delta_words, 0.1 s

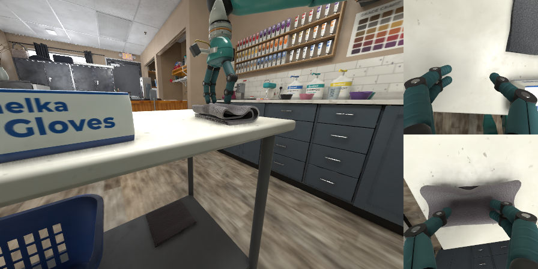R 49 -6 406, 0 100 1, -43 -1 90, 70, tips 0 -44 146, 12 43 147, -12 43 147. L -471 -66 80, -17 95 24, 82 0 57, 70, tips 0 44 146, 12 -42 147, -12 -43 147. Head -34 14. Camera 906, 0 25 97, 100 0 0

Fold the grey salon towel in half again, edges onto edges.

R down 3 open 1t500500500i500500500m500500500 L right 0 close 1t500500500i500500500m500500500
